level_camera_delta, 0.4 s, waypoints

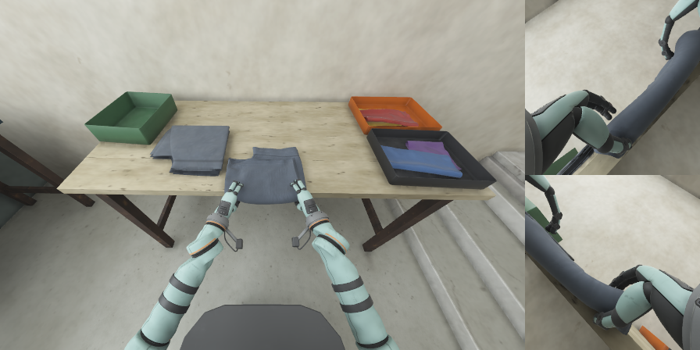R 109 501 337, -22 61 76, -17 -79 59, 45, tips 13 10 105, 18 67 105, 3 68 105. L -81 504 332, 22 62 75, -17 79 -59, 47, tips 13 -9 104, 17 -70 106, 3 -67 105. Base. Head 0 40. Camera 1316, 0 77 64, 100 0 0

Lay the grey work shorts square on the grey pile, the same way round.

R500499495500500500486t500506500i500492500m500492500 L500499494500500500487t500494500i500507500m500508500 B500500500
